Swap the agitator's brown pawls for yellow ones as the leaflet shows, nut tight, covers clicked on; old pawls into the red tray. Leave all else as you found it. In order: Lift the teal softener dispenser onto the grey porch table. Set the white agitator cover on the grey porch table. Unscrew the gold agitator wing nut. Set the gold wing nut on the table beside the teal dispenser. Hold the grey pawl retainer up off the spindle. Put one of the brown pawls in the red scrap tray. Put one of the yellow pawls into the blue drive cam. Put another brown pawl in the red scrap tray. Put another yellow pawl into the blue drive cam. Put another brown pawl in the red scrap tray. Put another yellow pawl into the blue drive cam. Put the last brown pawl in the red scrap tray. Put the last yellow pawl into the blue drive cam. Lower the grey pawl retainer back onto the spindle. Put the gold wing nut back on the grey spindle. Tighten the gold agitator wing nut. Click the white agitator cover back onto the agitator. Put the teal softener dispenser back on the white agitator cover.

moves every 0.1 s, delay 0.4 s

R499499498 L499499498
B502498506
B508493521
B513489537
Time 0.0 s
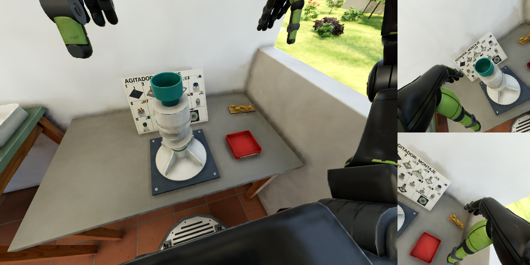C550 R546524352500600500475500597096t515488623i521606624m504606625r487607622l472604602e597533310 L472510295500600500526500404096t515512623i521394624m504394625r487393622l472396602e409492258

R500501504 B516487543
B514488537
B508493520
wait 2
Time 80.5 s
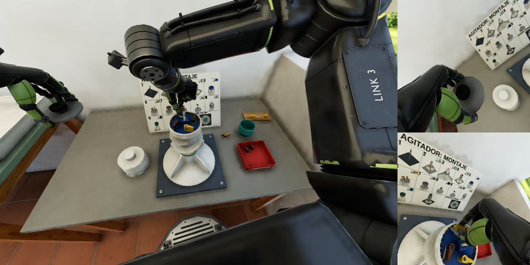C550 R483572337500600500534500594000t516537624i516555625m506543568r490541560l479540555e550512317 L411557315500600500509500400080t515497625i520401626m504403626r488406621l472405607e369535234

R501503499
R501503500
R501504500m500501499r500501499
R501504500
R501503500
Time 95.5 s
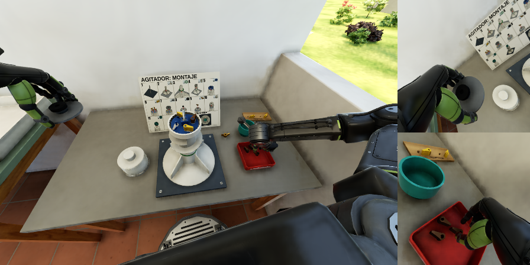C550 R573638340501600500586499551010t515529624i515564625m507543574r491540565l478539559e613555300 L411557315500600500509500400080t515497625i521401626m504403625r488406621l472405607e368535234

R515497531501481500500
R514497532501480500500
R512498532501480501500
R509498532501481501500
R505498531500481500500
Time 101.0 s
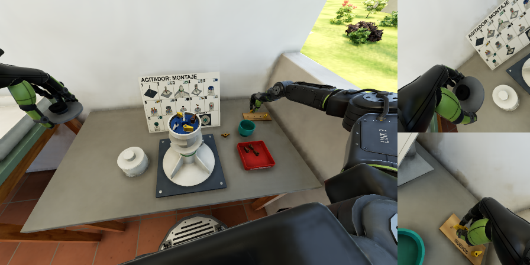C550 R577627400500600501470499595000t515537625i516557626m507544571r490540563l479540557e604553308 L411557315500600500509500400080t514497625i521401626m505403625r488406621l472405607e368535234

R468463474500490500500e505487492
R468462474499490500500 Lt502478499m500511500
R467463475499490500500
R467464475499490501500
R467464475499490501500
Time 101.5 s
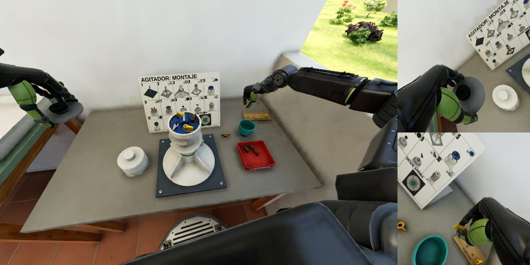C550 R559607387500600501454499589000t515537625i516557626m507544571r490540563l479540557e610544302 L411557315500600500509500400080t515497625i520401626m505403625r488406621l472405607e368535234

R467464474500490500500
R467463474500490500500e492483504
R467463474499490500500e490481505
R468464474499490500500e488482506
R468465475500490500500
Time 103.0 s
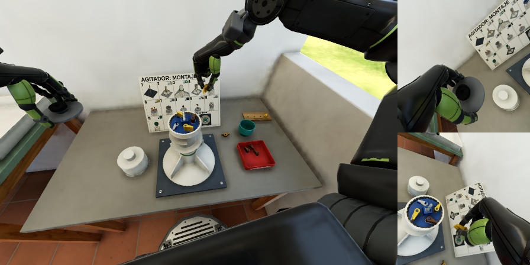C550 R502556343500600500412500548000t516537625i516557626m507544570r490540563l478540556e594520308 L411557315500600500509500400080t515497625i520401626m504403625r488406621l472405607e368535234

R482517485500495501500e486501507
R495523495
R501523499
R502518500t500504499
R501509500
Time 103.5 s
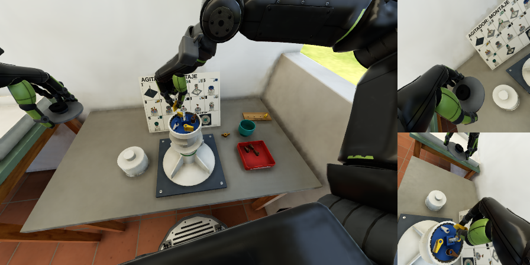C550 R481561326500600500405500531000t516537625i516557626m507544570r490540563l478540556e580516314 L411557315500600500509500400080t515497625i520401626m504403625r488406621l472405607e369535234

hold
R501499499
hold
hold
hold
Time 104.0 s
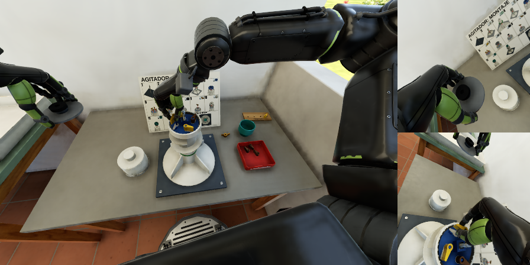C550 R479571325499600500404499529000t516537625i516557626m507544570r490540563l478540556e578519316 L411557315500600500509500400080t515497625i520401626m504403625r488406621l472405607e368535234

R502500500
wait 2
R502499499
Rt500508498i501492498r500501499
R502500498500501500500t501512496i502488496m500500497r500501498l500501498
R502502498t501512496r500500497
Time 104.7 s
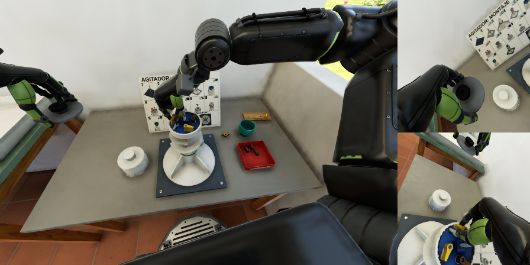C550 R479571325499600500404499529000t515537625i516557626m507544570r490540563l478540556e579519316 L411557315500600500509500400080t515497625i520401626m504403625r488406621l472405607e369535234

R502503498t501513496i502487496m500500497r500500497l501501498
R502504499t501512496m500500497r500501497l501501498
R501505500m500500497r500501497l500501498
R501505499
R501504498i502488495m500501498r500501498l500500498
R501504499 Lt499478499m502511500
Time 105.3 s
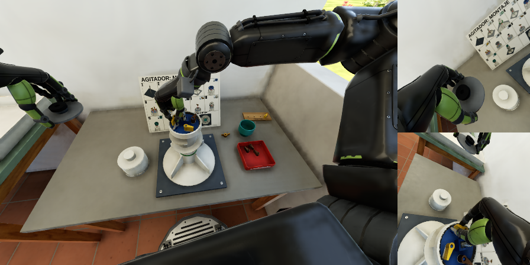C550 R479572325499600500405499530000t515538624i516556626m507544568r490541560l478541554e579519316 L411557315500600500509500400080t515497625i520401626m504403625r488406621l472405607e369535234

R501504499
R502504499
R501504499
R501503499
hold
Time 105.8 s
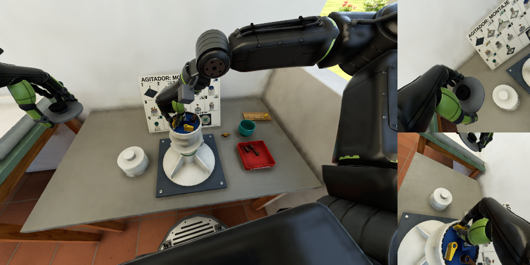C550 R479575325499600500405499530000t515538624i516556626m507545564r490542556l478542551e579520317 L411557315500600500509500400080t515497625i520401626m504403625r488406621l472405607e369535234

hold
Rt502509497i502492497m500500499
Rt500502499i500498499m500500499
Rt500499500i500501500m500500501
Rt500496500i499503500m500500501 Lt501478500m501511500
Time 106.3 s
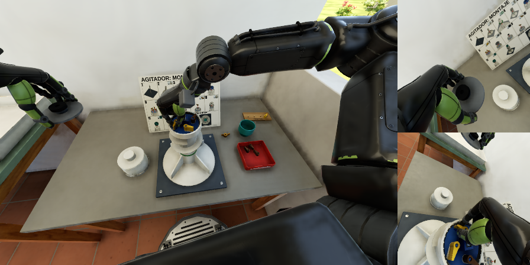C550 R479577325499600500405499530000t514538624i516556626m507545564r490542556l478542551e579521317 L411557315500600500509500400080t514497624i520401626m505403625r488406621l472405607e368535234

Rt500494500i499505500
Rt501489500i499510500m500499505r500499504l500500503
Rt500492500i499508500m499500504l500499503
Rt501496500i500504500m499499507r500499507l501498506
R501499499i500502500r500499505l500499503
Ri500502500m500499504r500499505l500500503
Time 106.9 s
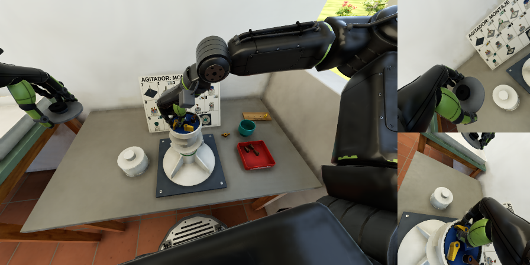C550 R480578325499600500405499530005t514533624i515560626m507545564r490542556l478542551e579521317 L411557315500600500509500400080t514497625i520401626m504403625r488406621l472405607e369535234

Rm500500502r500500502l500500502 Lt502478499
Ri500503500m500500502r500500502
R501496499i499503501
R501488500l501500501
R502478501m500500501e501491495
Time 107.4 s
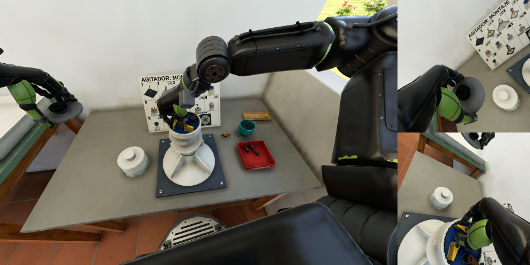C550 R480578325499600500405499530012t515527624i515565625m506543572r490540565l478540557e579521317 L411557315500600500509500400080t514497625i520401626m504403625r488406621l472405607e368535234

R505468502500501500500i500499500l500499501e504488492
R511464505500502500500i500498499l500499501e508490491
R522471510500503500500e517497490
R530484514500504500500e523504490
R531501514500503500500
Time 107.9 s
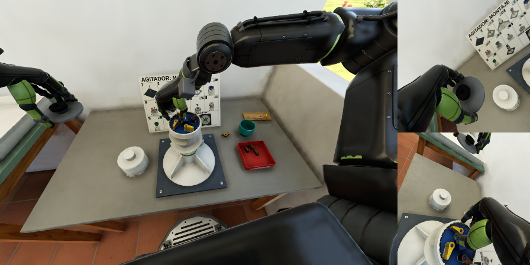C550 R480571325499600500405499530014t515527624i515569626m506543574r490540566l479540559e580519316 L411557315500600500509500400080t516497625i520401626m504403625r488406621l472405607e369535234

R526514511500502500500
R515520506
R505520501
R501520499
R501519499
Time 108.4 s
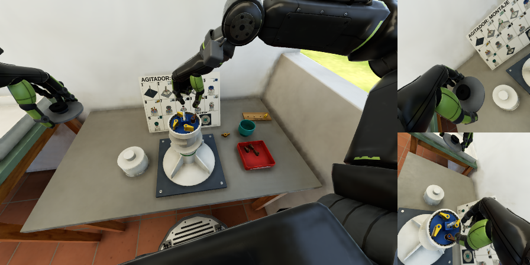C550 R492563332499600500407499536013t515527624i515567625m506543574r490540566l479539560e589519311 L411557315500600500509500400080t516497625i520401626m504403625r488406621l472405607e368535234

R501517498e501503501
R500514499
R500507499
hold
hold
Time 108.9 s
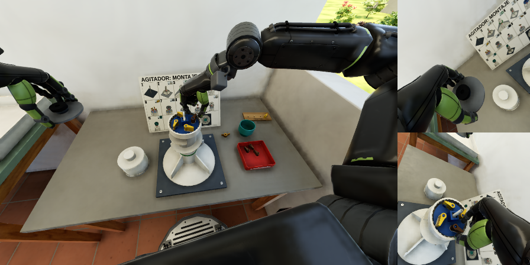C550 R495574333499600500407499536013t515527624i515567625m506543574r490540566l479539560e593525311 L411557315500600500509500400080t516497625i520401626m504403625r488406621l472405607e368535234

Rt500501500
Rt500505500i500496500
hold
Rt500505500i500496500
Rt500505500i500496500
R500500499t500505500i500496500
Rt500504500i500496500
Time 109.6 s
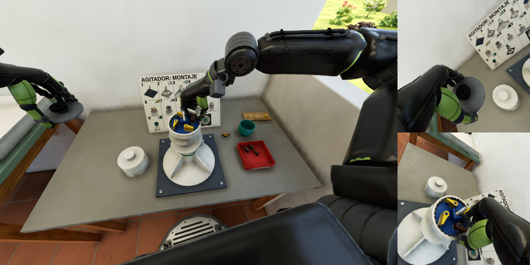C550 R495577333499600500407499536012t515528624i515566625m506543574r490540566l479539560e593526312 L411557315500600500509500400080t516497625i520401626m504403625r488406621l472405607e368535234

Rt500505500i501496500
Rt500505500i501495500
Rt500501500i500499500
Rt500502499i500497499m500500498r500500498l500500499
Rl500501498
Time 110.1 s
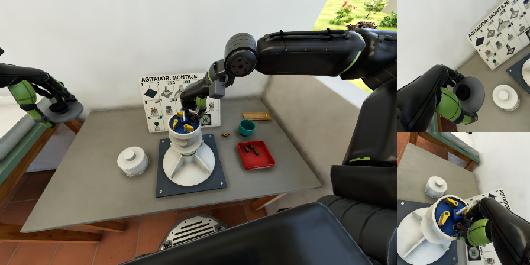C550 R495578333499600500407499536001t515535625i516560625m506543574r490540566l479539560e593526312 L411557315500600500509500400080t516497625i520401626m504403625r488406621l472405607e368535234

Rt501506499i501495499m500500497r500500497
R501494500l501500498
R501485500
R503481499500503500500
R506483499500506500500
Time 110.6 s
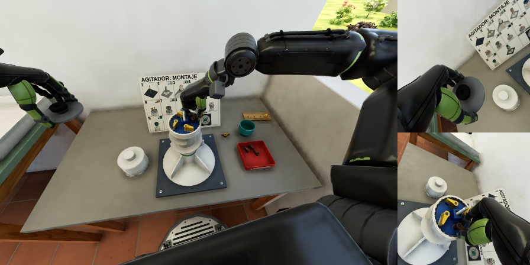C550 R495578333499600500407499536000t515536625i516558626m506543573r490540565l478539559e593526312 L411557315500600500509500400080t516497625i520401626m504403625r488406621l472405607e368535234

R510487499500511500500
R514491499500515500500
R517494500500518500500
R518495500500519500500e509492488
R517495500500518500500e507492489
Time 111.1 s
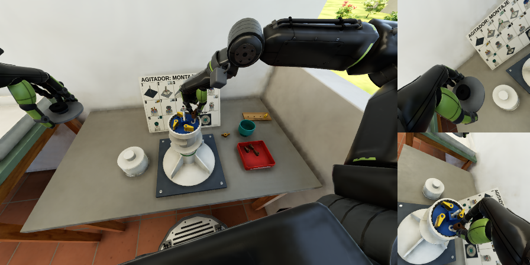C550 R496571333499600500409499540000t515537625i516559626m506543571r490540563l479539557e594524310 L411557315500600500509500400080t516497625i520401626m504403625r488406621l472405607e368535234

R516495500500518499500e506493491 Lt499479499i500509502m500511500
R517496500500518499500e505494492
R517496500500519500500
R517496500500519500500
R516496501500518500500
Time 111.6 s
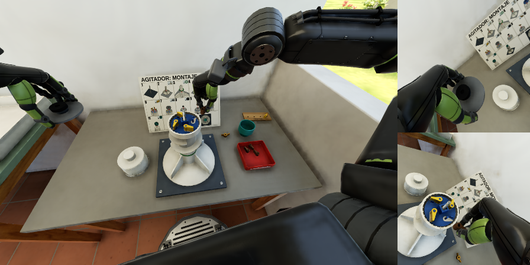C550 R504568333499600500427499568000t515537625i516559626m506543571r490540563l479539557e599520304 L411557315500600500509500400080t516497625i520401626m504403625r488406621l472405607e368535234

R516496500500518499500
R516496500500518499500
R516497500500518500500 Lt501479500
R517499500500518500500e500493494
R518501500500519499500
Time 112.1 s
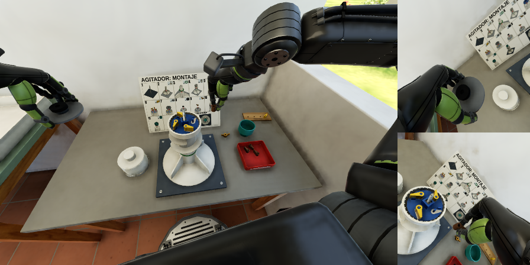C550 R513566334499600500455499589000t515537625i516559626m506543571r490540563l479539557e601518300 L411557315500600500509500400080t515497625i521401626m504403625r488406621l472405607e368535234

R518504500500519499500
R518506500500518500500
R519508500500518500500
R520513500500518499500
R521519500500519499500
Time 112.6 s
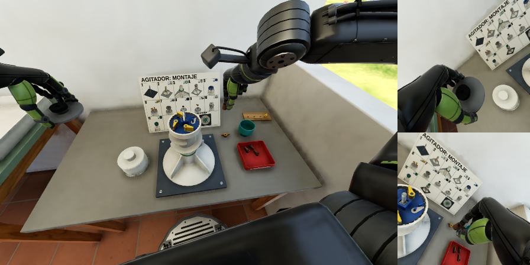C550 R523565334500600500489500599000t515537625i516559626m506543571r490540563l479539557e602515298 L411557315500600500509500400080t515497625i521401626m504403625r488406621l472405607e368535234

R521525500500519500500
R523532501500518500500e503510504 Lt502478499i499509502
R523539501500517500500e503512505
R522544500500516500500e502519509
R522547499500516499500e504529513
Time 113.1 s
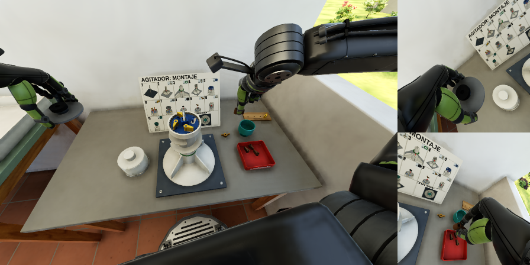C550 R533572335500600500525500597000t515537625i516559626m506543571r490540563l479539557e603517298 L411557315500600500509500400080t515497625i521401626m504403626r488406621l472405607e368535234

R523547500500516499500e504528511
R523546500500516500500e504530508
R523545499501517500500e504532507
R523546499501517500500e504533505
R523546500500516500500e505533502
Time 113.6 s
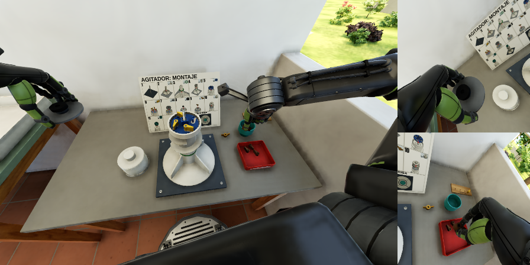C550 R546595335500600500555500584000t515537625i516559626m506543571r490540563l479539557e605527302 L411557315500600501509500400080t516497625i521401626m504403626r488406621l472405607e368535234

R522544500500515500500e505532500
R520542500500514500500e502526501
R515537500500510500500e500522502
R508529500501505500500e498518501 Lt499479499m501511500
R503522499e498517501
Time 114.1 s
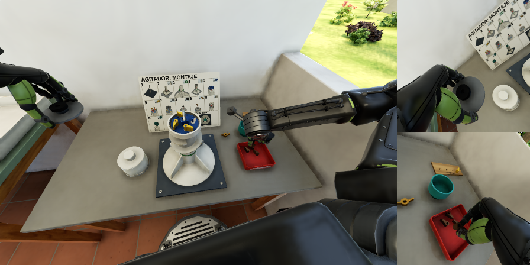C550 R558621335500600500578500562000t515537625i516559626m506543571r490540563l479539557e607544305 L411557315500600500509500400080t516497625i521401626m504403626r488406621l472405607e368535234

R501518499e497515501
R501512500500500500500e499510500
R500504500e499505500
hold
hold
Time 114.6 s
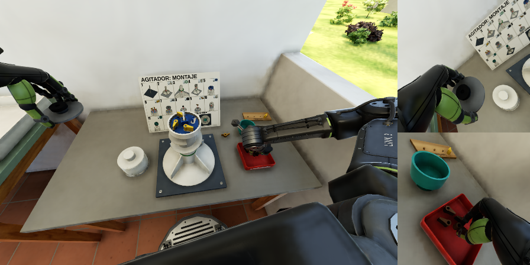C550 R565640335500600500587499549000t515537625i516559626m506543571r490540563l479539557e607556306 L411557315500600501509501400080t515497625i521401626m504403626r488406621l472405607e368535234

hold
hold
hold
R500499499
hold
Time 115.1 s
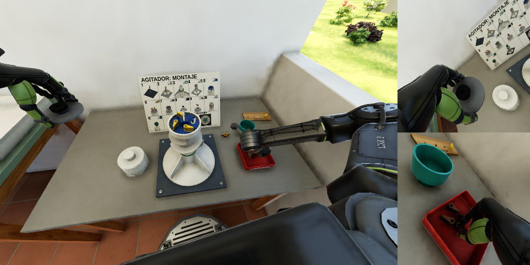C550 R565644336501600500587499549000t515537625i516558626m506543571r490540563l479539557e607559306 L411557315500600500509500400080t515497625i521401626m504403626r488406621l472405607e368535234

hold
Rt501503499i500497499m500500499
Rt500501500i500499500m500500499
Rt500499500i500501500m500500501
Rt500497500i500504500m500500501
Rt500494500i500505500
Rt500482499i499517499m500500501r500500502l500500501
Rt500479499i499519499m500500502l500500502
Ri499515499r500500502
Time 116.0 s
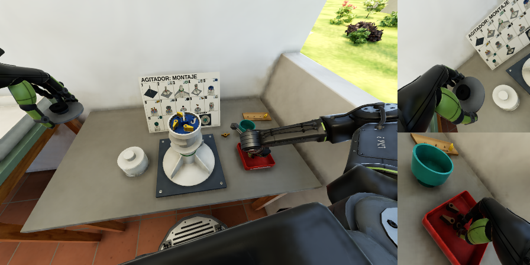C550 R565644335500600500587499549000t515536625i516559626m506543571r490540563l479539557e607559306 L411557315500600500509500400080t515497625i521401626m504403626r488406621l472405607e368535234

Ri500506500r500500502
Rt500498500m500500501l500500501
Lt501478500i498509502m502511500
hold
hold
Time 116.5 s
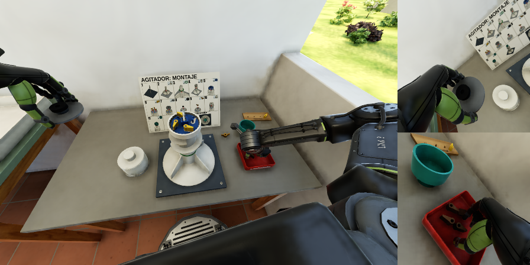C550 R565644335500600500587499549030t515516625i515579625m506543573r490540565l479539559e607559306 L411557315500600500509500400080t515497625i521401626m504403626r488406621l472405607e368535234

hold
R501496499
R501487499
R502479502500499500500
R509477514500494500500
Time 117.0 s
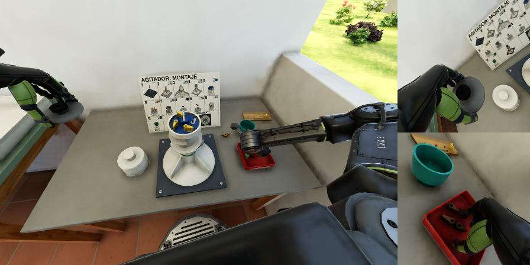C550 R565644335500600500587499549032t515514625i515580626m506543574r490540566l479539559e607559306 L411557315500600500509500400080t515497625i520401626m505403626r488406621l472405607e368535234

R517479528500488500500
R523487538500484500500
R526494543500482500500
R526497544501481500500
R526497544501481500500
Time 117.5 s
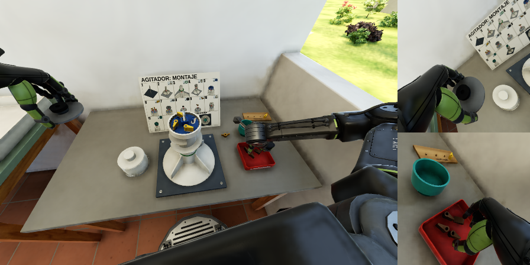C550 R568635340500600500584499555032t515514625i515580626m506543574r490540566l479539559e610556302 L411557315500600500509500400080t515497625i520401626m505403626r488406621l472405607e368535234

R527498545501481500500e503496496
R527498546501481500500e500497501
R527499545500481500500e497499505
R527500544500481500500e494500510
R526499545501481501500e490500515
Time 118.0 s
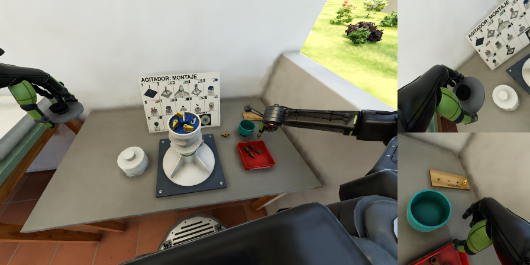C550 R582633364500600500560500580032t515514625i515580626m506543574r490540566l479539559e616554294 L411557315500600500509500400080t515497625i520401626m505403626r488406621l472405607e368535234

R524498544501481501500e485501520
R521497539501483500500e482504521
R518497535502486500500
R513501526502490500500
R508507515501493500500
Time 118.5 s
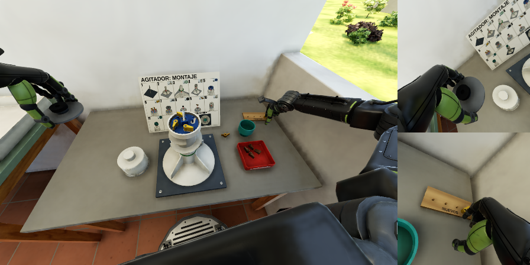C550 R597633389500600499527501596032t515514625i515580626m506543574r490540566l479539559e613553298 L411557315500600500509500400080t515497625i520401626m505403626r488406621l472405607e368535234

R504508507
hold
hold
hold
hold
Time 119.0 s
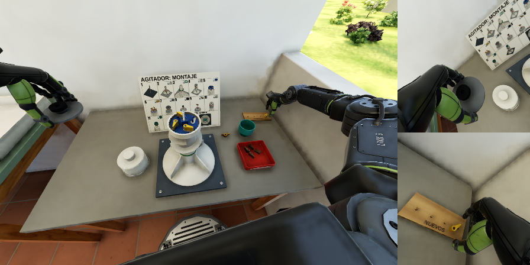C550 R604634404499600500507500600032t515514625i515580626m506543574r490540566l479539559e604558308 L411557315500600500509500400080t515497625i520401626m505403626r488406621l472405607e368535234

hold
R501507500
R503515500501499499500
R502516500
R501513500500500500500
R500507499
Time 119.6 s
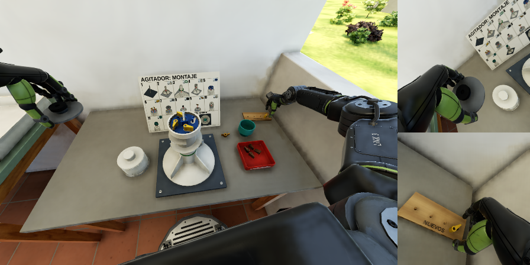C550 R605634404499600500507500600032t515514625i515580626m506543574r490540566l479539559e603559309 L411557315500600500509500400080t515497625i520401626m505403626r488406621l472405607e368535234

hold
hold
hold
Rt500506500i500495500
hold
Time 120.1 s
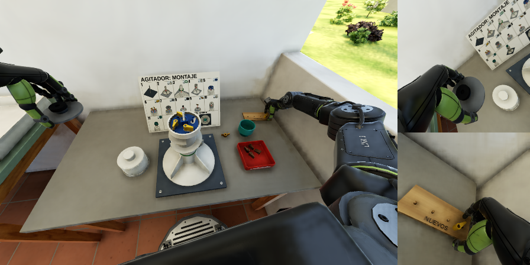C550 R605642405500600500506500600032t515514625i515580626m506543574r490540566l479539559e600565310 L411557315500600500509500400080t515497625i520401626m505403626r488406621l472405607e368535234

Ri500495500
Rt500505500i500494500
Rt500504500
Rt500504500i500494500
Rt500505500i500494500
Rt500505500i500494500
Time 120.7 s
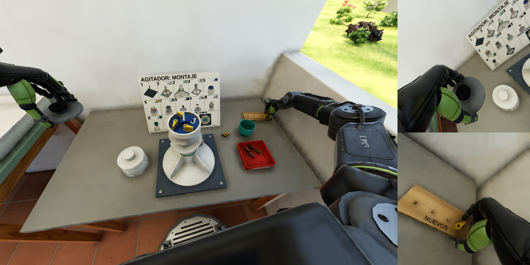C550 R606642405500600501506499600025t515519625i515575626m506543574r490540566l479539559e600564310 L411557315500600500509500400080t515497625i520401626m505403626r488406621l472405607e368535234

Rt500505500i500494500
Rt500505500i500494500 Li500509502m500511500
Rt500505500i500499500
Rt500505500
Rt500505500
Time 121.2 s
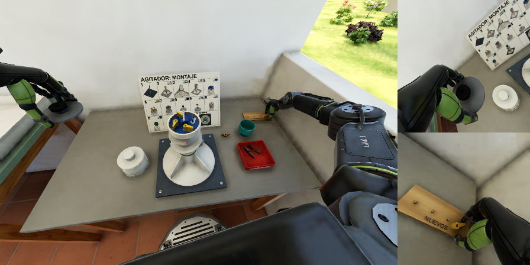C550 R606642405500600501506499600014t515526625i515567626m506543574r490540566l479539559e600564310 L411557315500600500509500400080t515497625i520401626m505403626r488406621l472405607e368535234

Rt499505500
Rt499505500
Rt500506500
Rt500506500
Rt500506500
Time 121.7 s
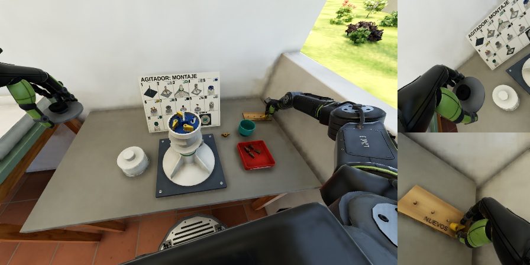C550 R606642405500600501506499600006t516533625i516564626m506544574r490540566l479539559e600564310 L411557315500600500509500400080t515497625i521401626m504403626r488406621l472405607e368535234

Rt500503499i500494499m500500499r500500499l500500499
Rm500500498r500500498l500500498
R499498499t500501499m500500497r500500497
Rt500502499
Rm500500498r500501498l501500499
